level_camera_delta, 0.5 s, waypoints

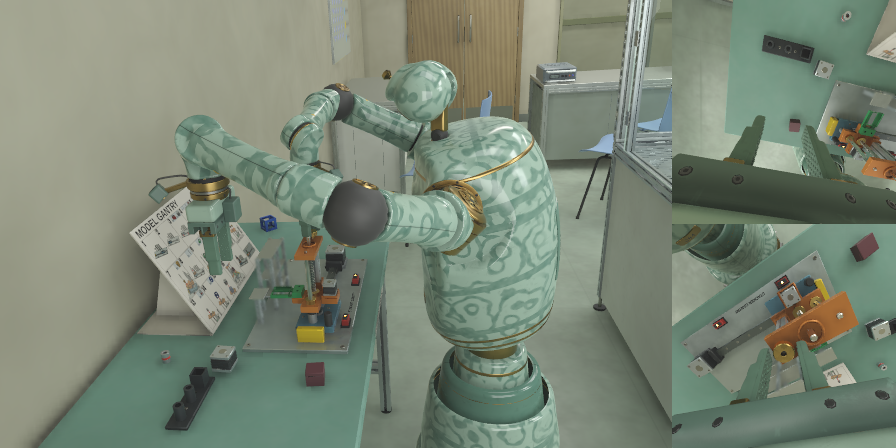R -93 474 1163, 0 100 -1, -45 -1 -89, 32. L -232 407 879, -1 100 0, 15 0 99, 46. Base. Camera 704, -3 37 93, 100 8 0

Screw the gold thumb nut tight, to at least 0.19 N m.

R499500499500434500481 B500500500
